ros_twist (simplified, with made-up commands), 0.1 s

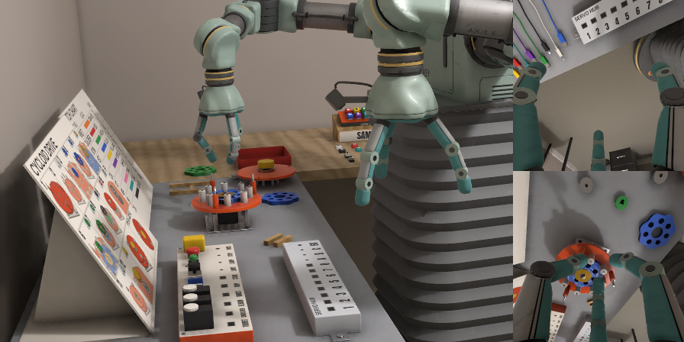R 519 -135 129, -1 0 -100, -97 24 0, 35, tips 0 -25 147, 22 12 147, -22 13 147. L 379 509 208, 0 0 -100, 0 -100 0, 142, tips 0 82 147, 71 -41 147, -71 -41 147. Base. Camera 780 1525 494, -19 -95 -23, -98 21 -6

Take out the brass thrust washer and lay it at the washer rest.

right_twist: {linear: {x: 0.027, y: 0.127, z: -0.068}, angular: {x: 0.00, y: 0.00, z: 0.00}}
right_gripper: {position: 0.035}
right_thumb: {thumb_x: 0.000, thumb_y: 0.000, thumb_z: 0.000}
right_index: {index_x: 0.000, index_y: 0.000, index_z: 0.000}
right_middle: {middle_x: 0.000, middle_y: 0.000, middle_z: 0.000}
left_twist: {linear: {x: 0.000, y: 0.000, z: 0.000}, angular: {x: 0.00, y: 0.00, z: 0.00}}
left_gripper: {position: 0.142}
left_thumb: {thumb_x: 0.000, thumb_y: 0.000, thumb_z: 0.000}
left_index: {index_x: 0.000, index_y: 0.000, index_z: 0.000}
left_middle: {middle_x: 0.000, middle_y: 0.000, middle_z: 0.000}
cmd_vel: {linear: {x: 0.000, y: 0.000}, angular: {z: 0.00}}
